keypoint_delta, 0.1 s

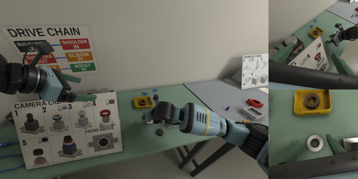R 93 495 385, -17 83 54, 95 -1 31, 73. L -181 210 287, 49 63 61, 69 14 -71, 110. Base. Camera 546, 0 60 80, 100 0 0

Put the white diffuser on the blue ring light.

R500504500 L500500500
